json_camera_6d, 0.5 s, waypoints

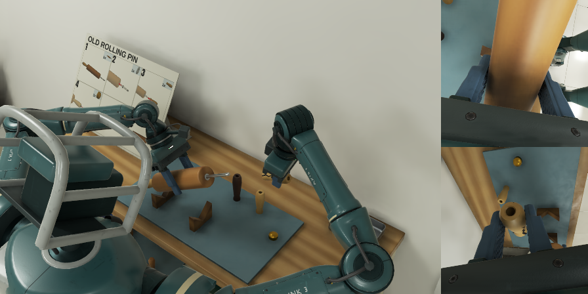R 137 68 1207, -2 54 84, -58 68 -45, 25. L -92 95 1389, 45 86 24, -63 50 -60, 54. Base. Camera 1957, -1 -78 -63
{"right": {"position": [0.137, 0.068, 1.207], "rotation": [0.816, 0.496, -0.297, -0.578, 0.679, -0.453], "gripper": 0.025}, "left": {"position": [-0.092, 0.095, 1.389], "rotation": [0.634, -0.125, -0.763, -0.626, 0.497, -0.602], "gripper": 0.054}, "base": [0.000, 0.000, 0.000]}

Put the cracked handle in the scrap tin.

{"right": {"position": [0.280, 0.113, 1.291], "rotation": [0.560, 0.797, -0.226, -0.810, 0.469, -0.351], "gripper": 0.000}, "left": {"position": [-0.092, 0.094, 1.388], "rotation": [0.635, -0.124, -0.763, -0.626, 0.497, -0.601], "gripper": 0.044}, "base": [0.000, 0.000, 0.000]}
